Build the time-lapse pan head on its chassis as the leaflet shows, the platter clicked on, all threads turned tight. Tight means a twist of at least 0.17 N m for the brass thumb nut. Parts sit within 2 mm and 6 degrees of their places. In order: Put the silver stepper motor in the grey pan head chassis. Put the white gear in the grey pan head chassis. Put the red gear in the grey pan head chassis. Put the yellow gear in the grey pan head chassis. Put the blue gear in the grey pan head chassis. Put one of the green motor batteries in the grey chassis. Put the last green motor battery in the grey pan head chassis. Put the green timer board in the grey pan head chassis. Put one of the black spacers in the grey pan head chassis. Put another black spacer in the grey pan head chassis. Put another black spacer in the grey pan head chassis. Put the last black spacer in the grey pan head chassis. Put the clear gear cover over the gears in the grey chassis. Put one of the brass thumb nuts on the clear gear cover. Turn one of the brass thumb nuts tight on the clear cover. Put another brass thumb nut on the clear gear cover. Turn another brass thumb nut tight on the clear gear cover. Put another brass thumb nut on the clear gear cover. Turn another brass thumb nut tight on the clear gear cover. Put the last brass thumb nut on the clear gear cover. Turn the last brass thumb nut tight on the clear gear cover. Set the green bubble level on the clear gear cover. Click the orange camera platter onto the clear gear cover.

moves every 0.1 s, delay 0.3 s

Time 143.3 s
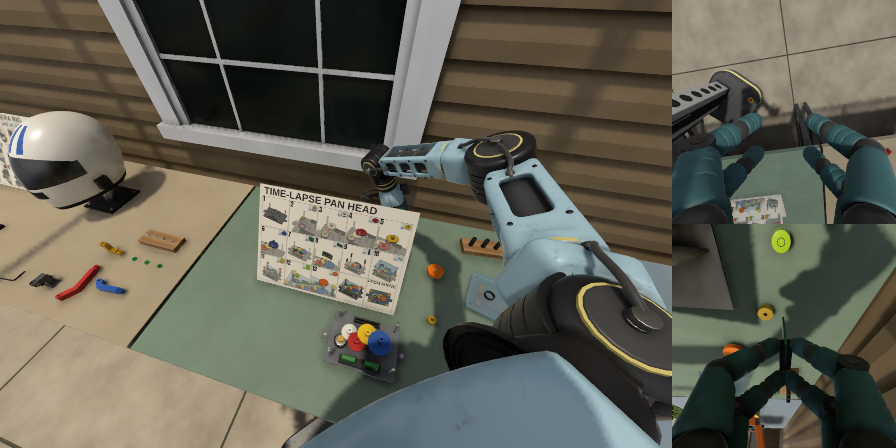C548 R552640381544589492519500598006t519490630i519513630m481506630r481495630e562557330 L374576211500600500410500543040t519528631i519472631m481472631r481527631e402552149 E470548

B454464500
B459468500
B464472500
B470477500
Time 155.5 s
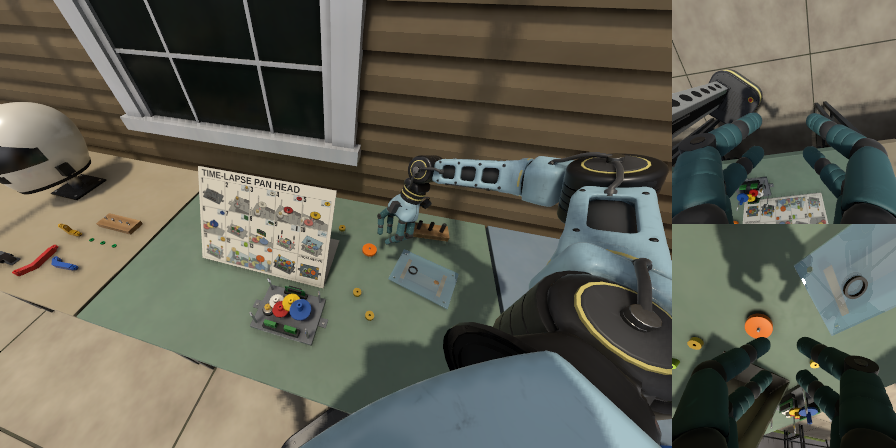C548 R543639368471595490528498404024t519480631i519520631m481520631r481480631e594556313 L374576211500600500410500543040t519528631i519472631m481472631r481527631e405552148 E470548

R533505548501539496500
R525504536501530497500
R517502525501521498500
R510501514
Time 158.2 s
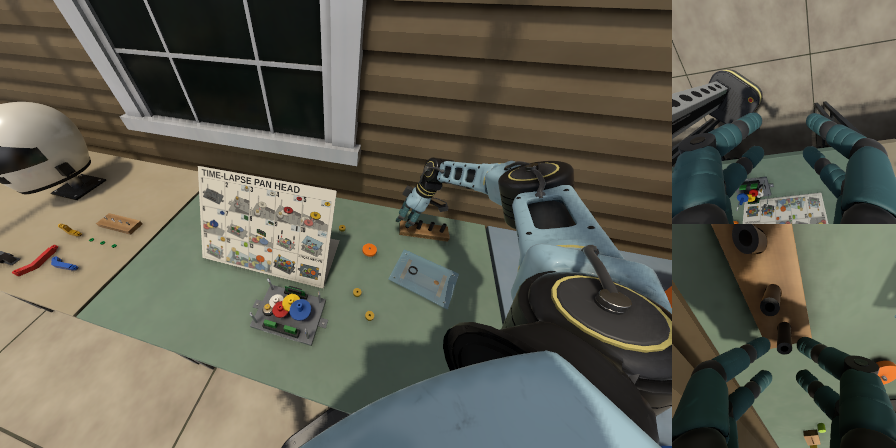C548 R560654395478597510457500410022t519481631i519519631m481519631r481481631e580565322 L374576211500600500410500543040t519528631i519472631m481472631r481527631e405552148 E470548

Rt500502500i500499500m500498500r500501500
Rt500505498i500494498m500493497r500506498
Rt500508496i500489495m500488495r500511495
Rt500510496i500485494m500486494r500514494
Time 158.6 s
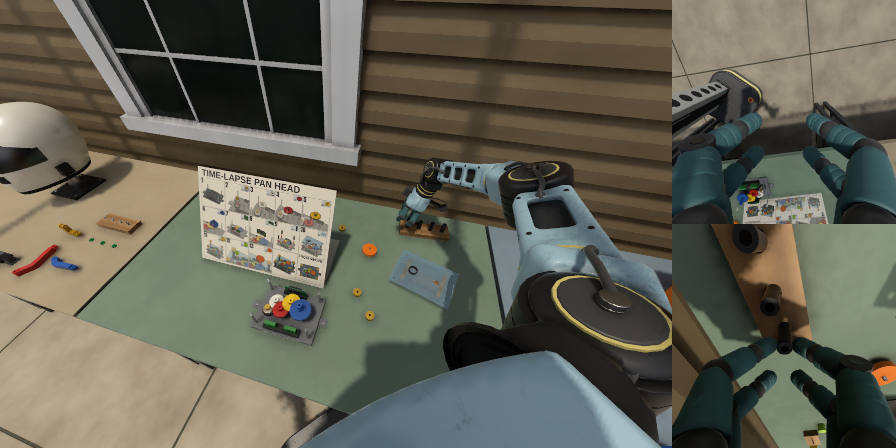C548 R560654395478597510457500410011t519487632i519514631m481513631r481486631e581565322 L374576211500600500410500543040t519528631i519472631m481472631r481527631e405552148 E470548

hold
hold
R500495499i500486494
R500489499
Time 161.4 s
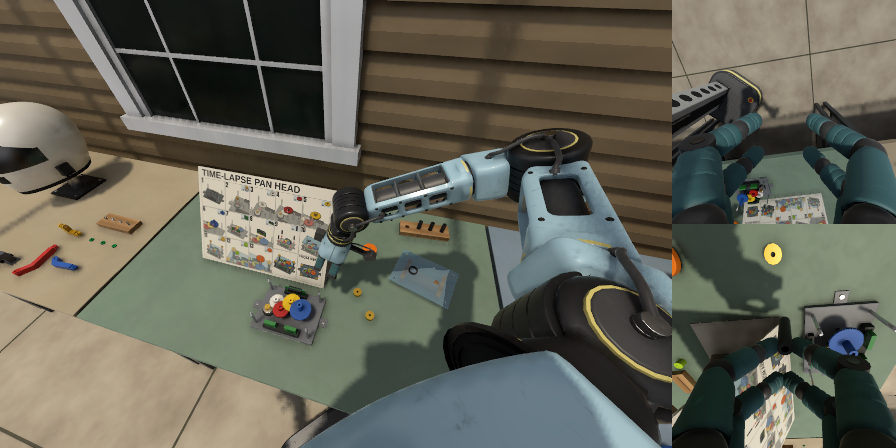C548 R486634330478597508468500405008t519489631i519513630m481505628r481493628e569553328 L374576211500600500410500543040t519528631i519472631m481472631r481527631e405552148 E470548

R432499468500497501500
R434499469
R441499472500498501500e440505490
R451500477500498501500
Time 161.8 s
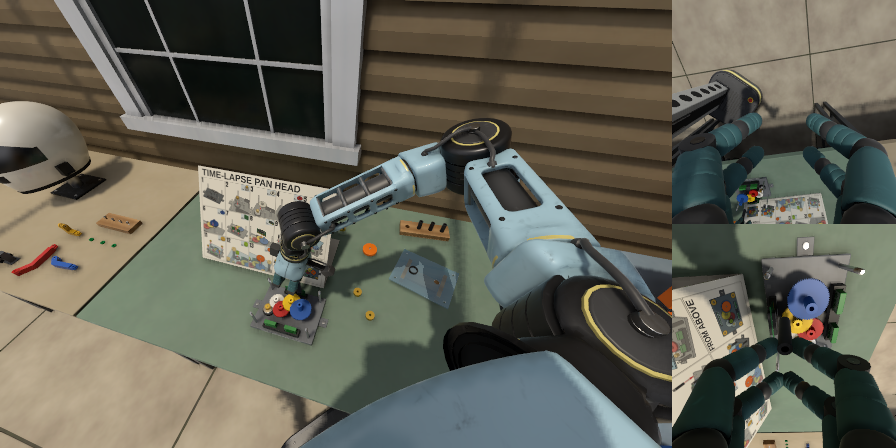C548 R463633320478597507470501405008t519489631i519513630m481505628r481493628e545554331 L374576211500600500410500543040t519528631i519472631m481472631r481527631e406552148 E470548

R465500483
R477501489
R488500494
hold
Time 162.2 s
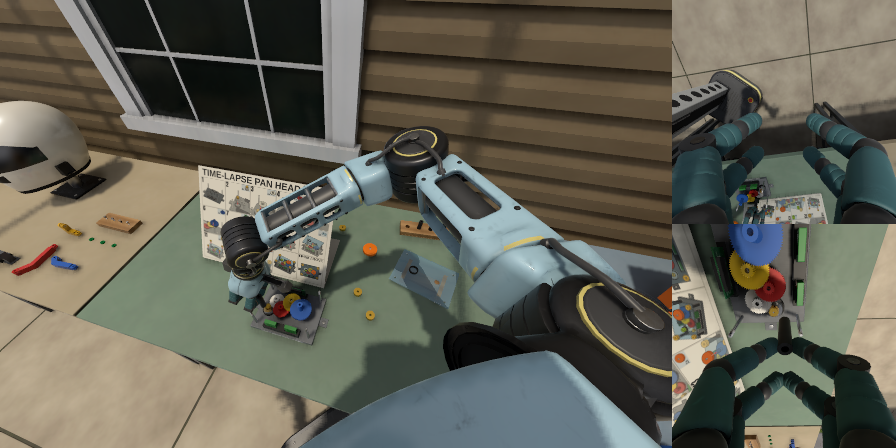C548 R446633312478597507472500404008t519489631i519513630m481505628r481493628e527556328 L374576211500600500410500543040t519528631i519472631m481472631r481527631e406552149 E470548

hold
hold
hold
hold
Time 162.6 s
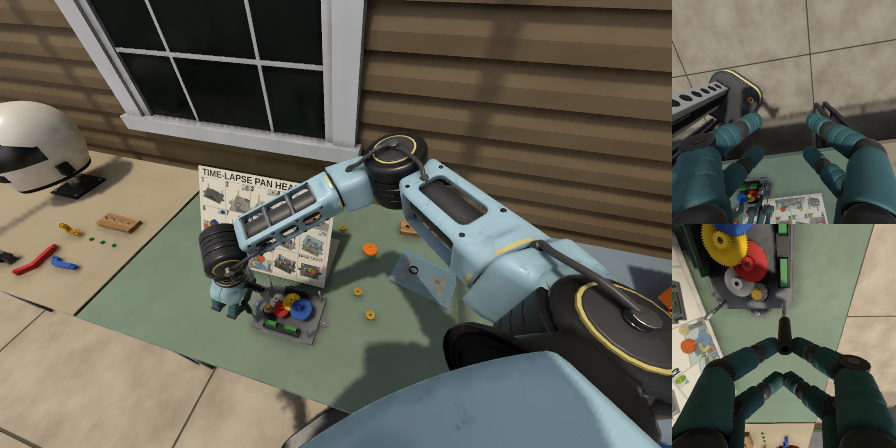C548 R442633310477597507472500404008t519489631i519513630m481505628r481493628e524556327 L374576211500600500410500543040t519528631i519472631m481472631r481527631e406552149 E470548

hold
R503500501
hold
hold
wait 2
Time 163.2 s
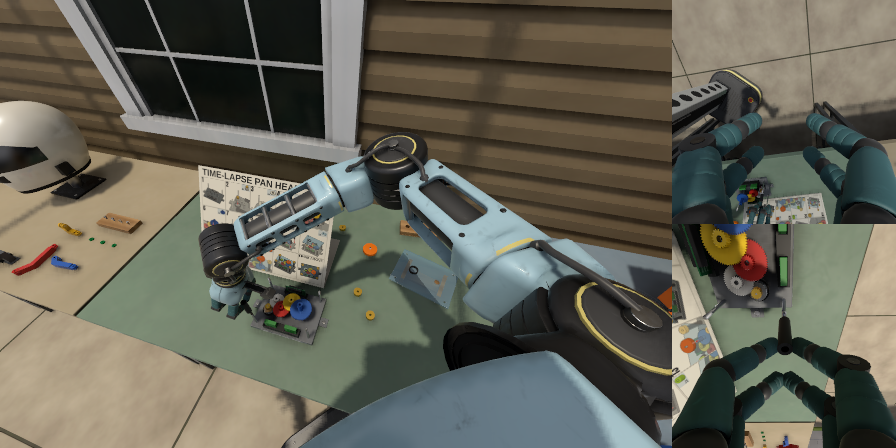C548 R442633310477597507473500404008t519489631i519513630m481505628r481493628e524556327 L374576211500600500410500543040t519528631i519472631m481472631r481527631e406552149 E470548

R501500500
R501502500
R501505499
R501507499
R502508499
R502506500
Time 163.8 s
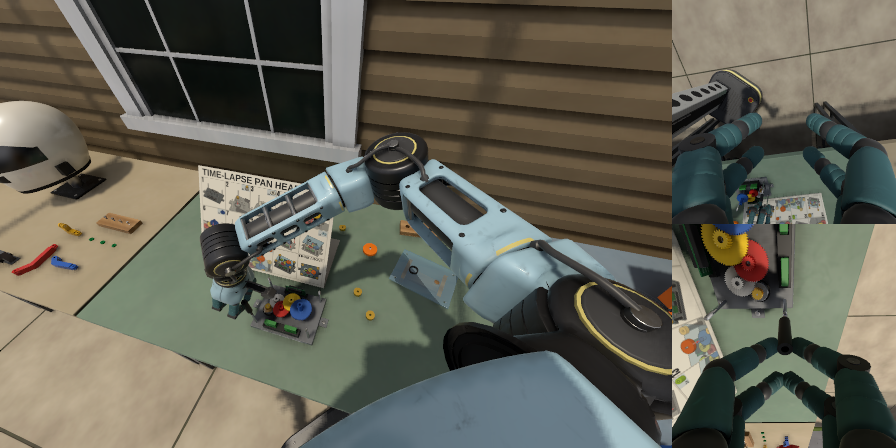C548 R442635311477597507472500404008t519489631i519513630m481505628r481493628e524557327 L374576211500600500410500543040t519528631i519472631m481472631r481527631e406552149 E470548

R502504500
hold
hold
hold
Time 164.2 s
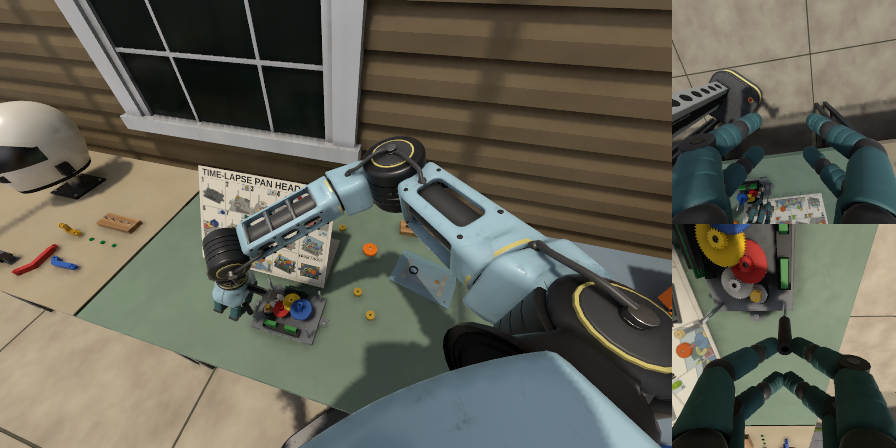C548 R442637311477597507473500404008t519489631i519513630m481505628r481493628e524558327 L374576211500600500410500543040t519528631i519472631m481472631r481527631e406552149 E470548

R501505499
R501512499
R501521500
R501527500
R501530500
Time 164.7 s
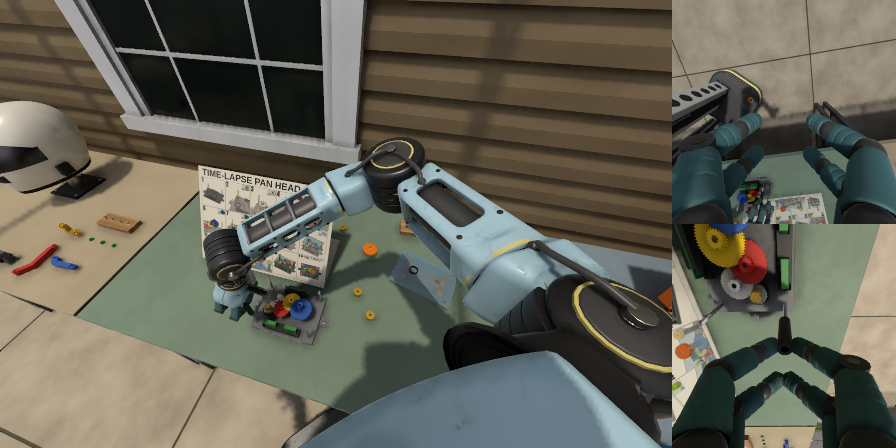C548 R442638310477597507473500404008t519489631i519513630m481505628r481493628e524559327 L374576211500600500410500543040t519528631i519472631m481472631r481527631e406552149 E470548

R502529500
R502522499
R502514499
R501507500
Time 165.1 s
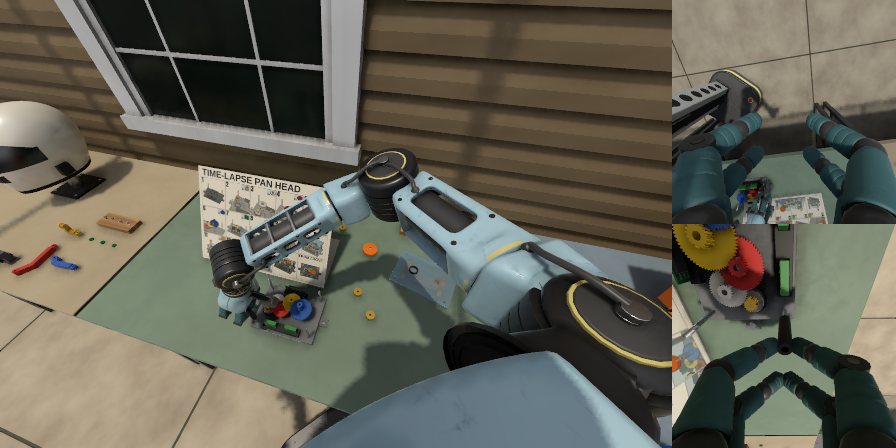C548 R442648311477597507473500404008t519489631i519513630m481505628r481493628e522564325 L374576211500600500410500543040t519528631i519472631m481472631r481527631e406552149 E470548

hold
hold
hold
Rt500504498i500492497m500496498r500504498
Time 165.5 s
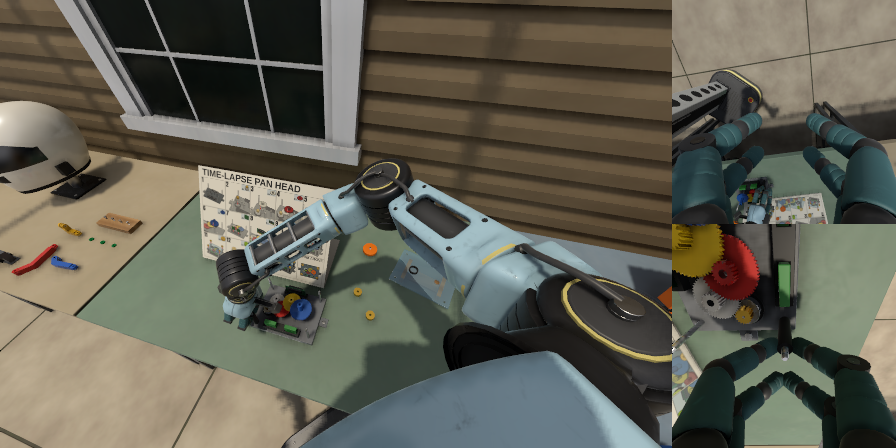C548 R442652311477597507473500404008t519489631i519513630m481505628r481493628e522567325 L374576211500600500410500543040t519528631i519472631m481472631r481527631e406552149 E470548

Rt500499500i500499500m500499500r500499500
Rt500498500i500502500m500502500r500498500
Rt500496500i500504500m500504500r500496500
Rt500494500i500506500m500508501r500495501
Ri500506500m500509502r500493502
Ri500502500m500508502r500493502
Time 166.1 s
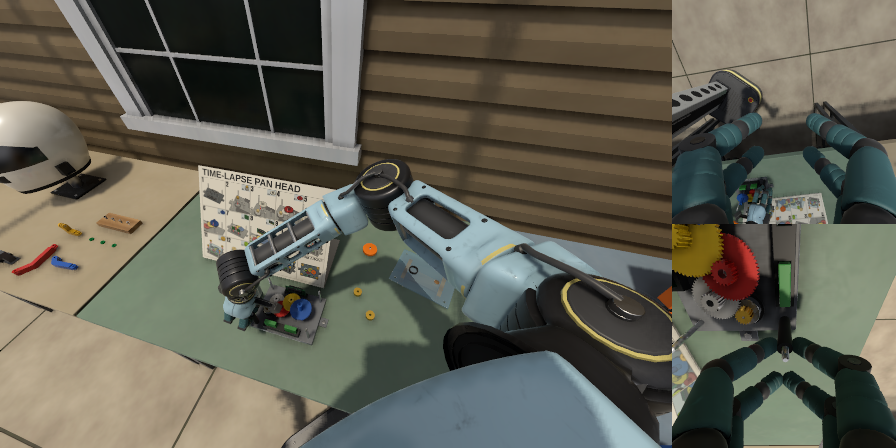C548 R442652311477597507473500404013t519487631i519515631m481507629r481491628e522567325 L374576211500600500410500543040t519528631i519472631m481472631r481527631e406552149 E470548

Rm500506501
Rm500504501
hold
Rr500498500
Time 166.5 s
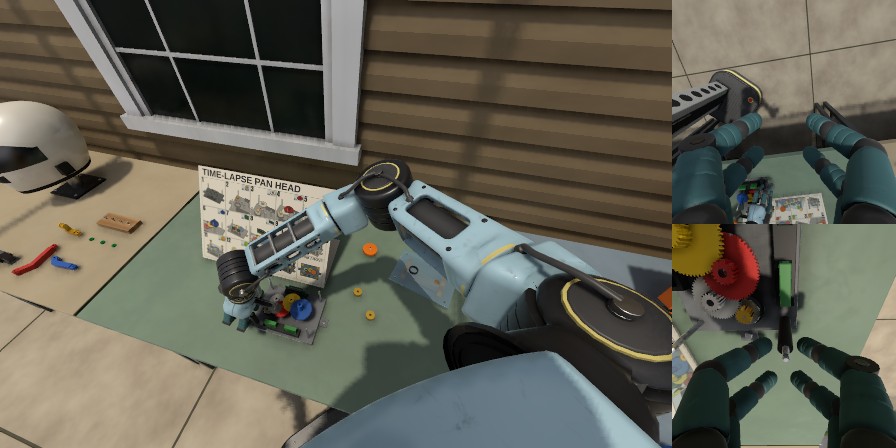C548 R442652311477597507473500404022t519481631i519519631m481516630r481483630e522567325 L374576211500600500410500543040t519528631i519472631m481472631r481527631e406552149 E470548

hold
Rm500501500
hold
R502499499
R502495499
R502489500
R503479501
R507472502500501500500e507482506
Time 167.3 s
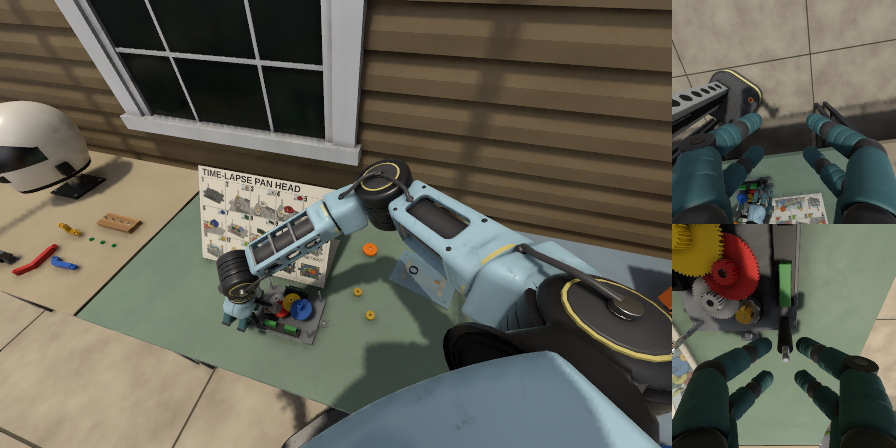C548 R442651310477597507473500404021t519481631i519519631m481518631r481481630e522566325 L374576211500600500410500543040t519528631i519472631m481472631r481527631e406552149 E470548

R517469505500503500500
R529471510500505500500t500499500i500501500m500502500r500499500
R544478516500507500500
R556486521500510500500t500499500m500501500
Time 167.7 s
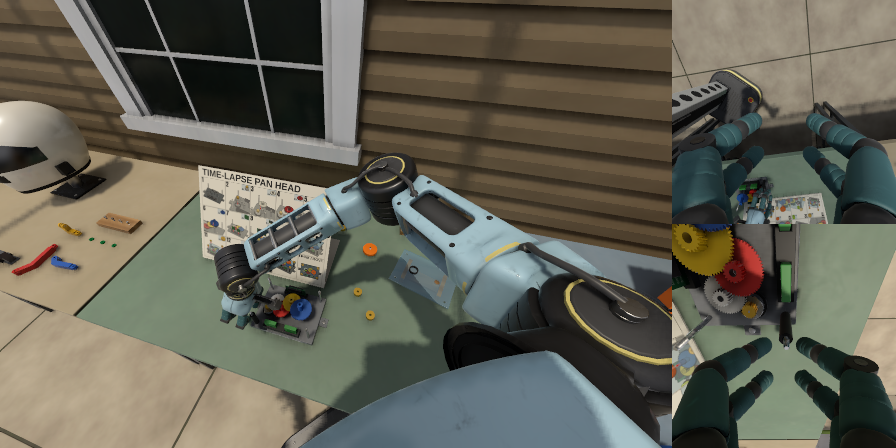C548 R443645311477597507472500404021t519481631i519519631m481519631r481481630e525561327 L374576211500600500410500543040t519528631i519472631m481472631r481527631e406552149 E470548

R567494524500512499500e562489510
R572499526500513499500e567491505
R575502527499513499500e571492499
R576503527499513500500e574494492
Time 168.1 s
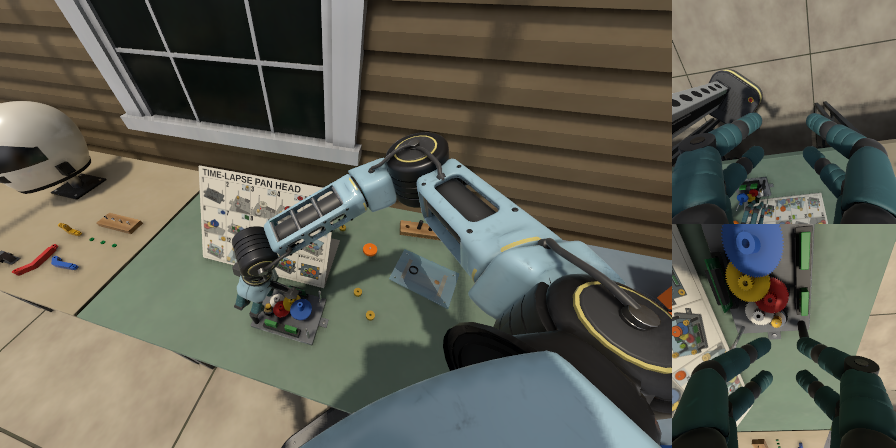C548 R457638317477597510464501407023t519480631i519520631m481520631r481480631e542557331 L374576211500600500410500543040t519528631i519472631m481472631r481527631e406552149 E470548

R577503527499513499500e574497485
R578503527500513499500e575499477
R577503527500513499500e570499471
R577503528500513499500e567498465
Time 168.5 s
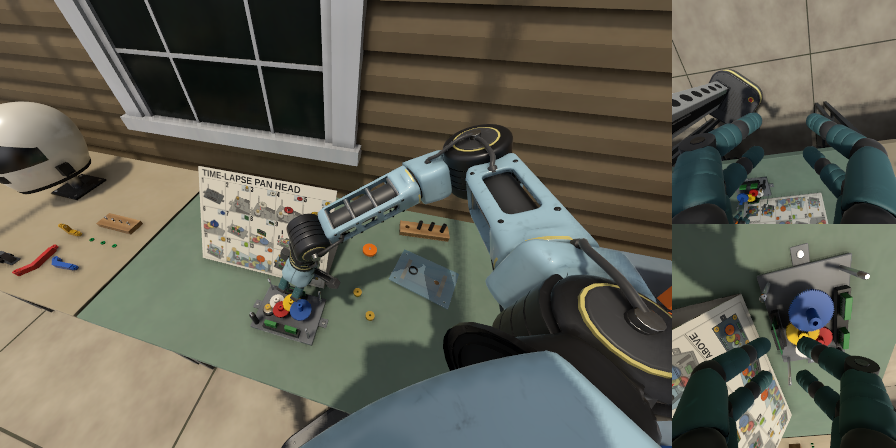C548 R482639326479597512450500413023t519480631i519520631m481520631r481480631e566555329 L374576211500600500410500543040t519528631i519472631m481472631r481527631e406552148 E470548

R575503531500514499500
R572503535500514500500
R569503539500514499500
R567503544500513499500
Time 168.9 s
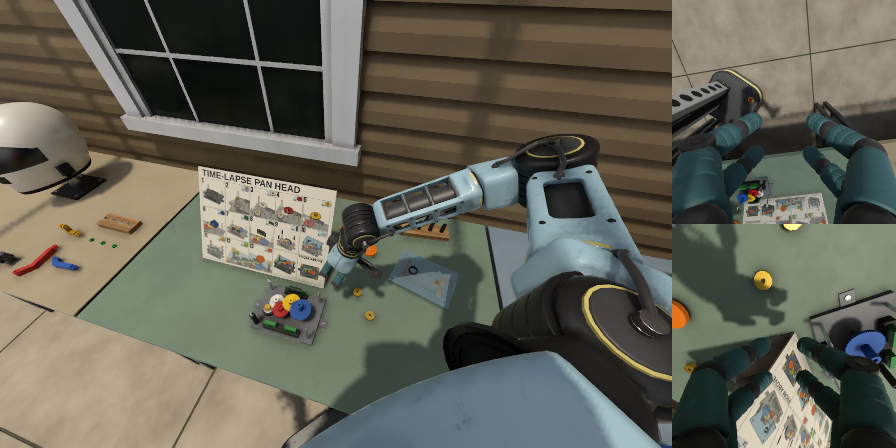C548 R507639335481597515438500422023t519480631i519520631m481520631r481480631e589554318 L374576211500600500410500543040t519528631i519472631m481472631r481527631e405552148 E470548

R565503548500513499500
R563503550500513500500
R563503551500514500500
R562502552501514499500
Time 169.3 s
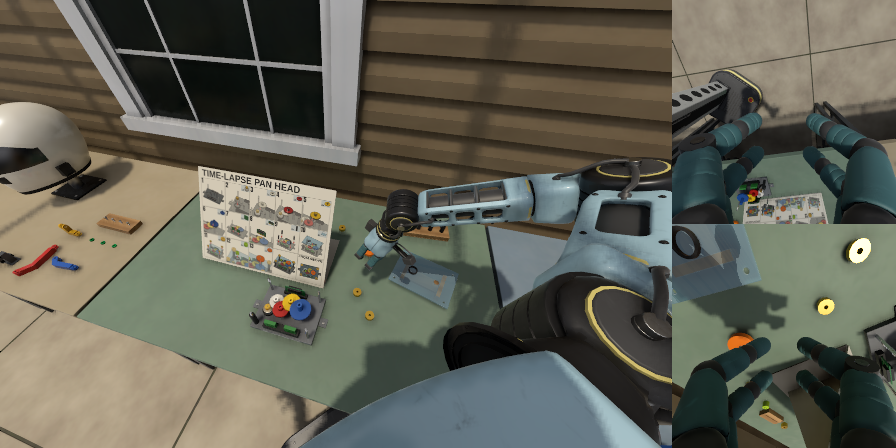C548 R529640349483597517427500432023t519480631i519520631m481520631r481480631e601555307 L374576211500600500410500543040t519528631i519472631m481472631r481527631e405552149 E470548

R562502552501513499500
R562501552501513499500
R561502551501513499500
R559501550501513499500
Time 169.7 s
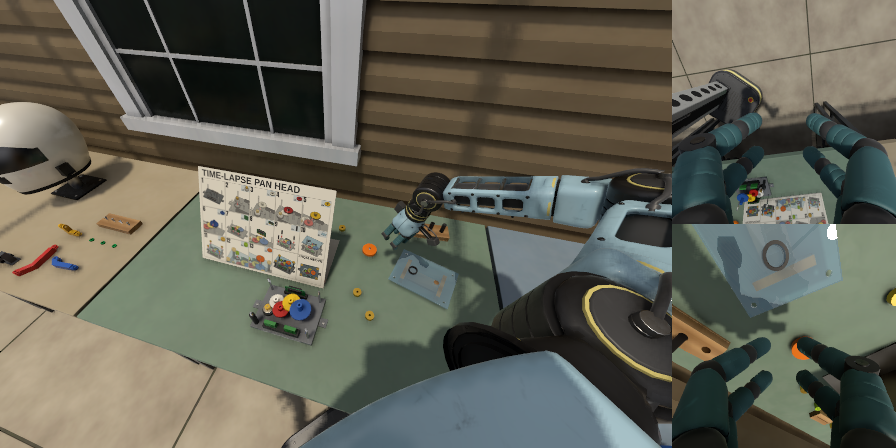C548 R550641366486597519417499444023t519480631i519520631m481520631r481480631e603556304 L374576211500600500410500543040t519528631i519472631m481472631r481527631e405552149 E470548

R553501545501512499500
R546501539501510500500e483500519
R534500529501508500500e485499515
R524499520502506499500e488499513
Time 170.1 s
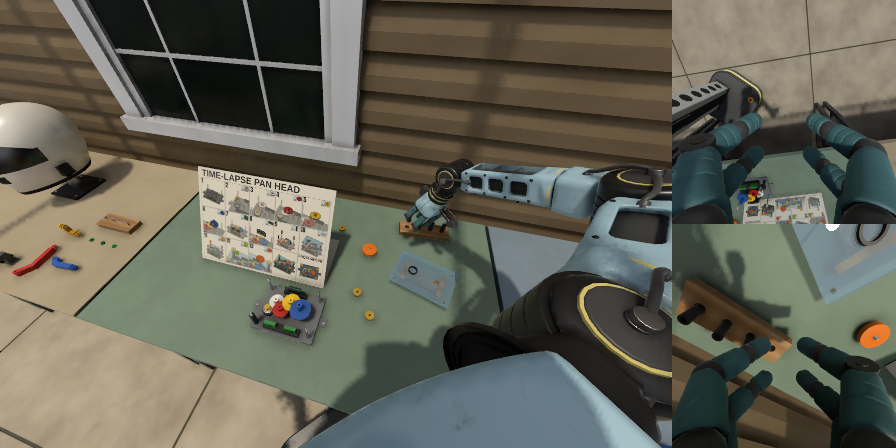C548 R570642383489597521410499457023t519480631i519520631m481520631r481480631e600556308 L374576211500600500410500543040t519528631i519472631m481472631r481527631e405552148 E470548

R514499511
hold
hold
R501499500
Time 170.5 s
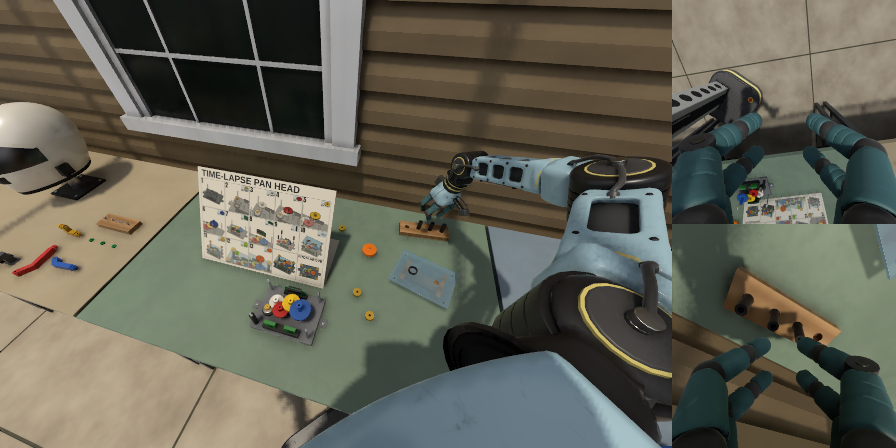C548 R581643393491597522406499465023t519480631i519520631m481520631r481480631e595556312 L374576211500600500410500543040t519528631i519472631m481472631r481527631e405552148 E470548

hold
hold
R500506499
R501514499
R501524498
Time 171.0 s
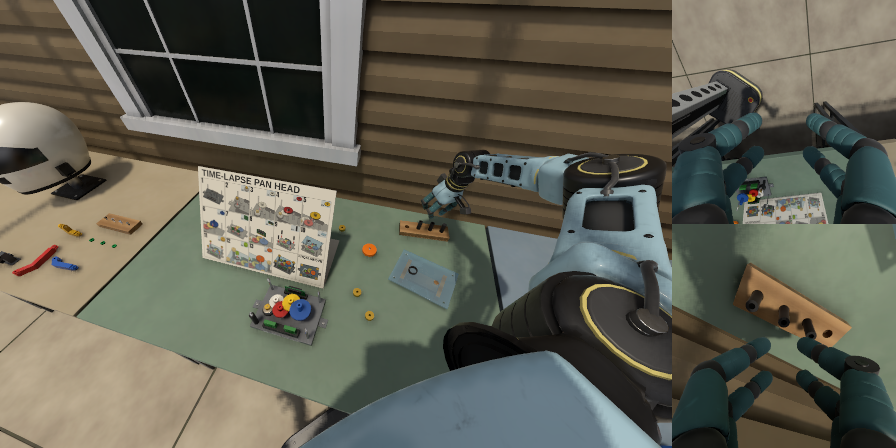C548 R582643394492597523406500466023t519480631i519520631m481520631r481480631e595556313 L374576211500600500410500543040t519528631i519472631m481472631r481527631e405552148 E470548

R501529498
R501526498
R500518499
R500509499
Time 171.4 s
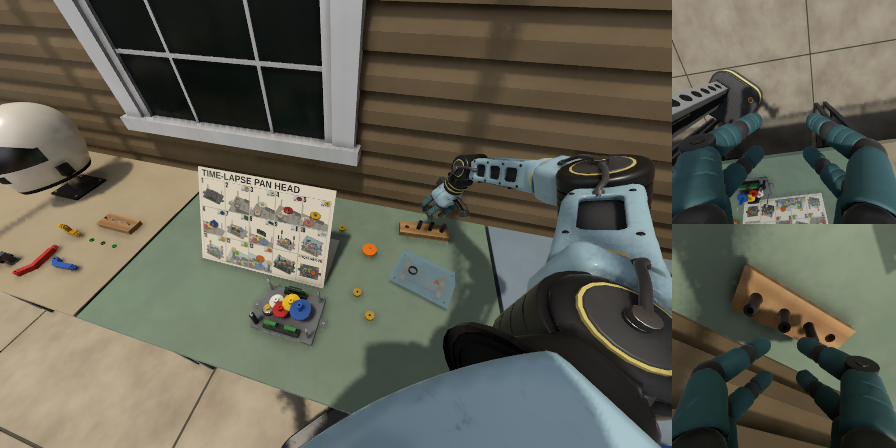C548 R583648394492597523406500466023t519480631i519520631m481520631r481480631e592558315 L374576211500600500410500543040t519528631i519472631m481472631r481527631e405552148 E470548

hold
hold
Rt500505500i500496500m500495500r500504500
hold
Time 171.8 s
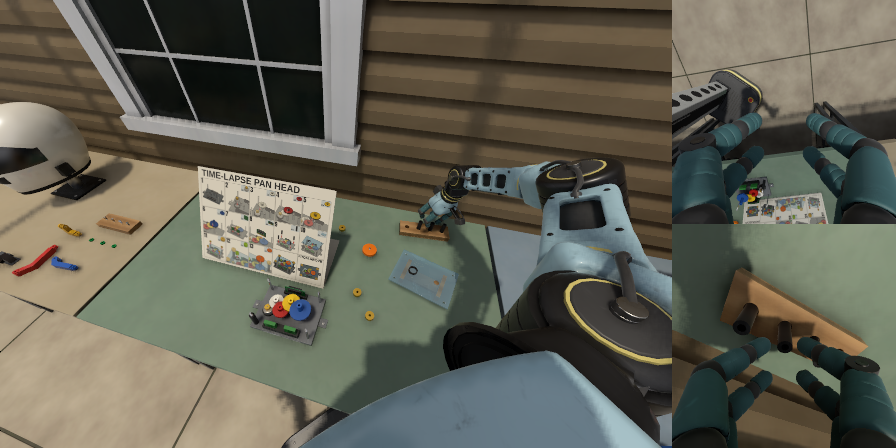C548 R583654393492597523406500466023t519480631i519520631m481520631r481480631e590560316 L374576211500600500410500543040t519528631i519472631m481472631r481527631e405552148 E470548

Ri500496500m500495500
Rt500505500i500496500m500495500r500504500
Ri500496500m500495500
Ri500496500r500504500
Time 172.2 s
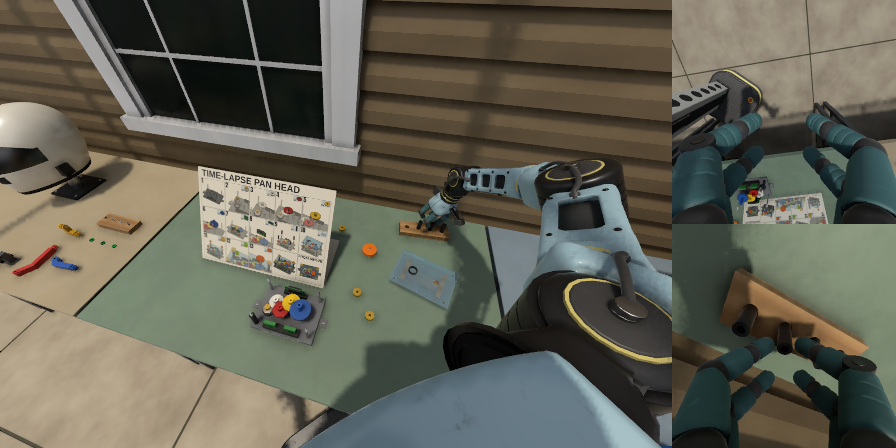C548 R583654393492597523406500466016t519485631i519517631m481516631r481484631e590560316 L374576211500600500410500543040t519528631i519472631m481472631r481527631e405552148 E470548

Rt500501500i500499500m500499500r500500501
Rt500504498i500494497m500495497r500505498
Rt500508497i500489495m500490495r500510496
Rt500509496i500486494m500487494r500512494
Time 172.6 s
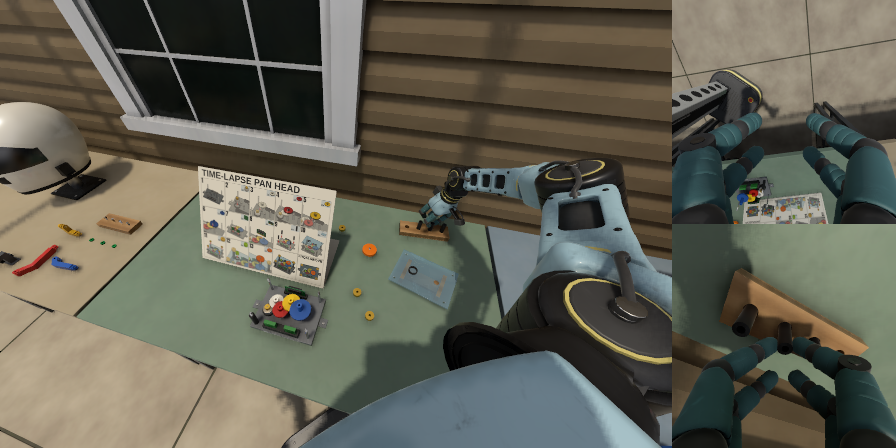C548 R583654393492597523406500466011t519487631i519514631m481511631r481487631e590560316 L374576211500600500410500543040t519528631i519472631m481472631r481527631e405552148 E470548

Rm500491496r500509496
Rt500509496i500486495m500493497r500507497
Rm500493497
hold
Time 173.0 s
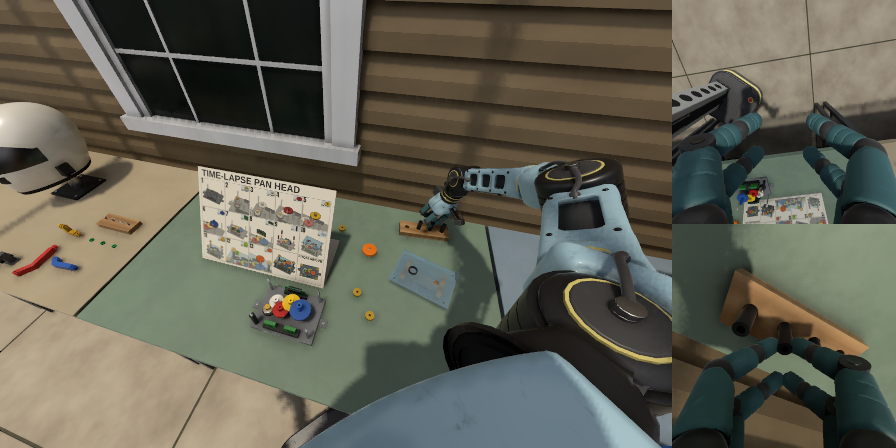C548 R583654393492597523406500466008t519489630i519513630m481505628r481493628e590560316 L374576211500600500410500543040t519528631i519472631m481472631r481527631e405552148 E470548

hold
hold
hold
R499499498
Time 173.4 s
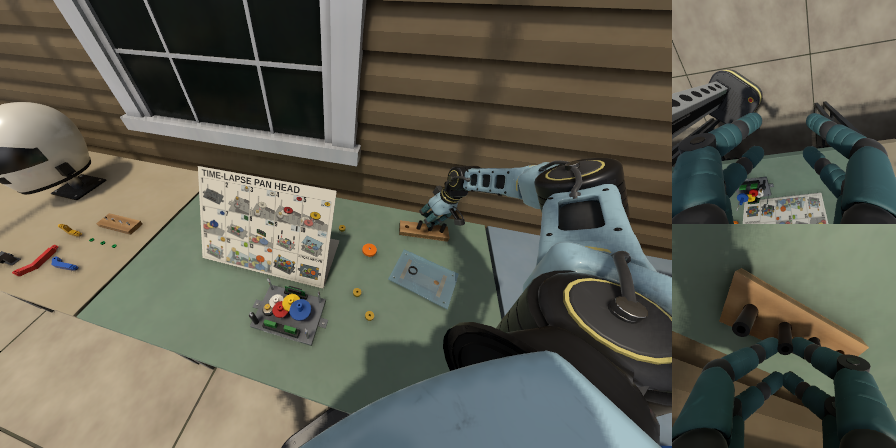C548 R583654393492597523406500466008t519489630i519513631m481505628r481493628e590560316 L374576211500600500410500543040t519528631i519472631m481472631r481527631e405552148 E470548

hold
hold
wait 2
R500494499
R500486499
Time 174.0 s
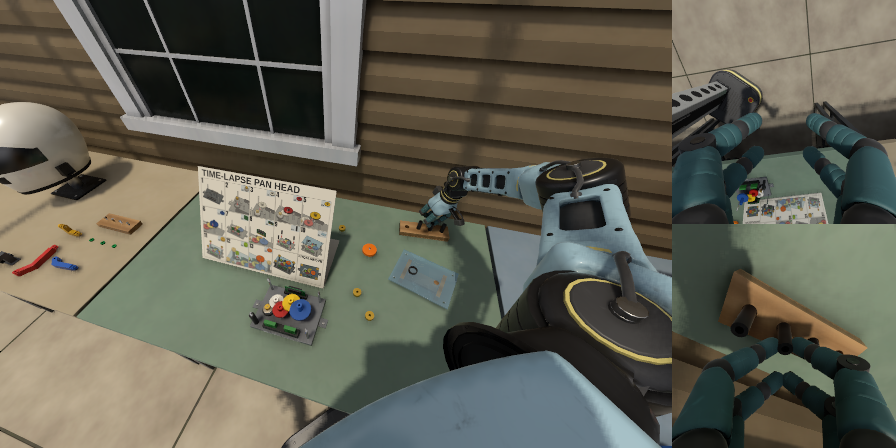C548 R582654393492597523406500466008t519489630i519513631m481505628r481493628e591560316 L374576211500600500410500543040t519528631i519472631m481472631r481527631e405552148 E470548

R499474498
R496465496500499500500
R488463490500497500500
R477467483499494500500
R463476474499491500500
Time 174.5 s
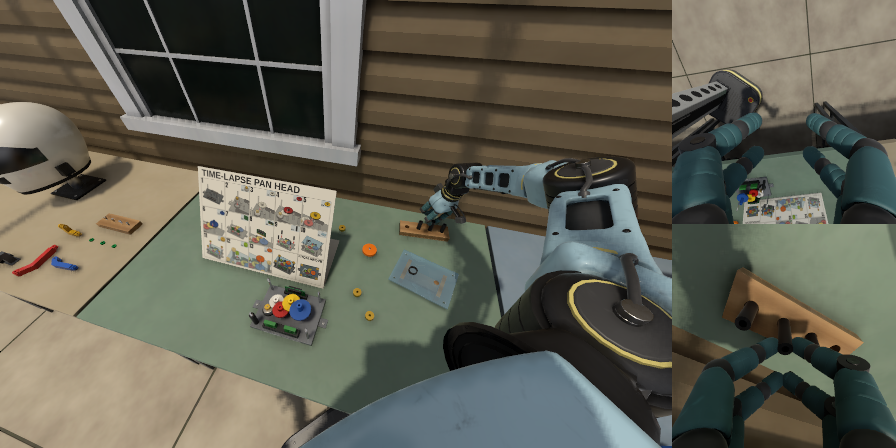C548 R582649393492597523406500466008t519489630i519513631m481505628r481493628e594557313 L374576211500600500410500543040t519528631i519472631m481472631r481527631e405552148 E470548

R452485466499488500500
R444491460500487500500
R440494457500486501500
R438496456499485501500
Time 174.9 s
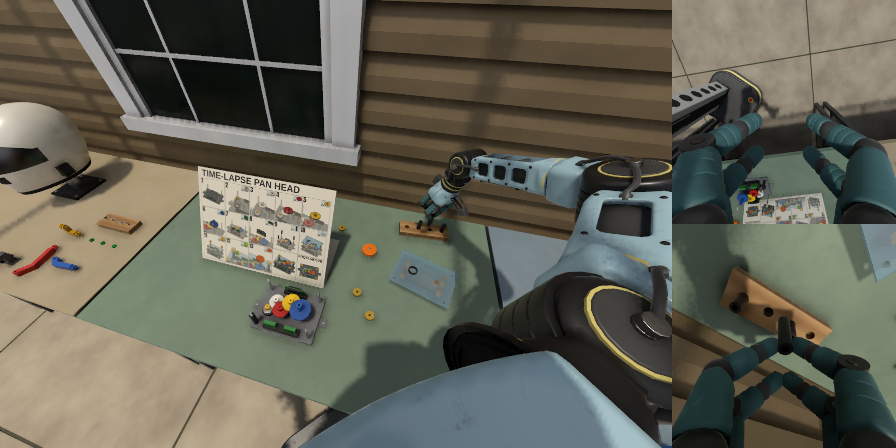C548 R574639387491597522409500459008t519489630i519513631m481505628r481493628e600555307 L374576211500600500410500543040t519528631i519472631m481472631r481527631e405552148 E470548

R438496456499485501500
R438497455499485500500
R438497455499485501500
R438497455499485501500
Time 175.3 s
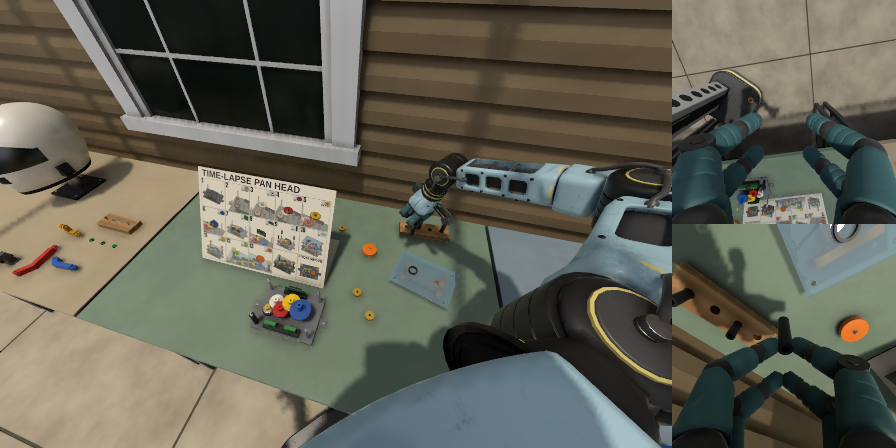C548 R554637374487597521416501445008t519489630i519513631m481505628r481493628e602555305 L374576211500600500410500543040t519528631i519472631m481472631r481527631e405552149 E470548

R438497455499485501500e484496519
R438496455499485501500e479494523
R439496455499485500500t500508497i500485493e474493527
R440496455500485500500e468494528
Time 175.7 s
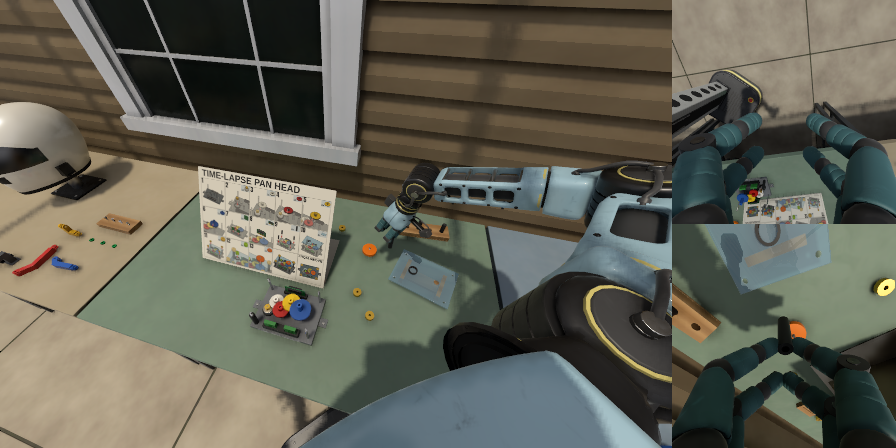C548 R533636360484597518427501432008t519489630i519513631m481505628r481493628e599555309 L374576211500600500410500543040t519528631i519472631m481472631r481527631e405552148 E470548

R440497455500485500500e462494529
R440496455500485501500e456493529
R441497456499485501500e451495528
R444497459499486501500
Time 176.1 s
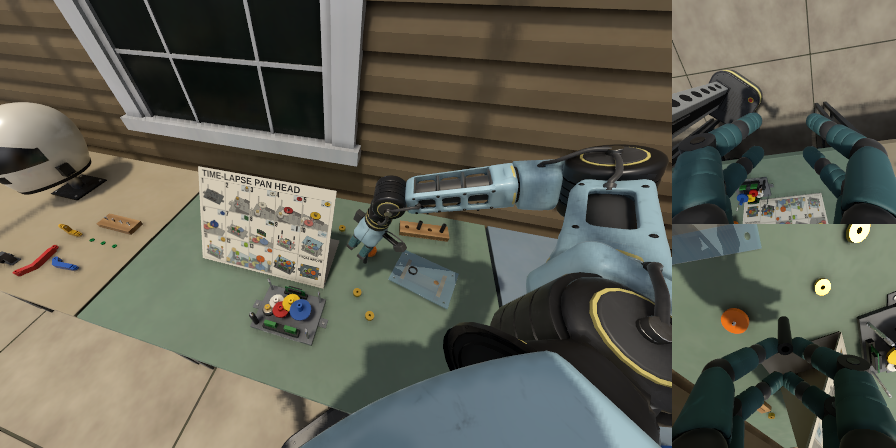C548 R509634343481597515441501419008t519489630i519513630m481505628r481493628e589552318 L374576211500600500410500543040t519528631i519472631m481472631r481527631e405552148 E470548

R450498463499487501500
R462500471499490501500
R475501480
R487501488500497501500
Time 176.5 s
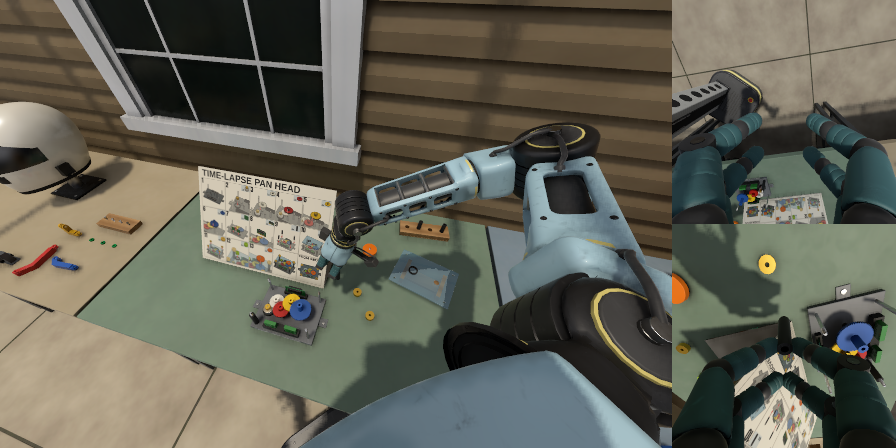C548 R492634331479597512453501411008t519489630i519513630m481505628r481493628e572551327 L374576211500600500410500543040t519528631i519472631m481472631r481527631e406552148 E470548

hold
hold
hold
hold
